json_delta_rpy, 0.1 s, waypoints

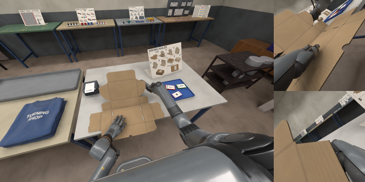R 659 -132 900, 13 96 -25, 99 -13 0, 13, tips 17 32 124, 25 61 125, 6 61 124, -14 62 121. L 364 56 769, 19 -10 -98, -85 48 -22, 28, tips 58 -103 74, 33 -142 95, 6 -154 100, -22 -144 98. Base. Head -14 49. Camera 124 -18 1459, 64 -16 -75, -25 -97 0

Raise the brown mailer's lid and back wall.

{"right": {"position": {"x": 7.0, "y": -53.4, "z": 0.0}, "rotation": {"roll": -5.2, "pitch": 0.5, "yaw": -0.2}, "grip": 0.15, "thumb": {"thumb_x": -0.3, "thumb_y": 0.6, "thumb_z": 0.0}, "index": {"index_x": 0.1, "index_y": 0.0, "index_z": 0.0}, "middle": {"middle_x": 0.0, "middle_y": -0.6, "middle_z": -0.7}, "ring": {"ring_x": -0.4, "ring_y": 0.4, "ring_z": 0.7}}, "left": {"position": {"x": 2.5, "y": 9.7, "z": 10.0}, "rotation": {"roll": 1.3, "pitch": 3.0, "yaw": 0.1}, "grip": 0.23, "thumb": {"thumb_x": -0.1, "thumb_y": 0.0, "thumb_z": 0.0}, "index": {"index_x": 0.0, "index_y": -1.3, "index_z": 0.9}, "middle": {"middle_x": 0.0, "middle_y": 14.0, "middle_z": 13.0}, "ring": {"ring_x": 0.0, "ring_y": 1.0, "ring_z": 0.0}}, "base": {"forward": 0.2, "left": 0.0, "turn_left": -0.1}, "head": {"pan": -0.9, "tilt": 0.3}}
